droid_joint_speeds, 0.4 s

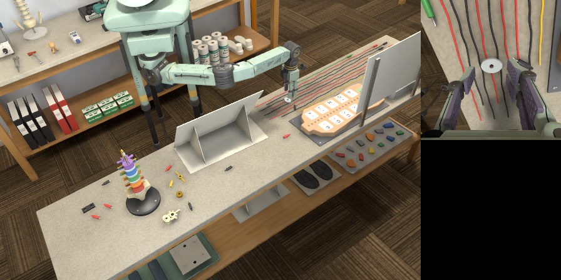R joints -59 97 -96 62 -81 88 12, 219 650 825, -1 -1 -100, 94 34 -1, 51. Torso joints 617. Base. Camera 1717 347 2039, -70 -7 -71, 2 99 -11

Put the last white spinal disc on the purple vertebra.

[0.00, -0.06, -0.03, 0.01, -0.03, -0.05, -0.04, 0.57, 0.000, 0.000, 0.000, 0.000]
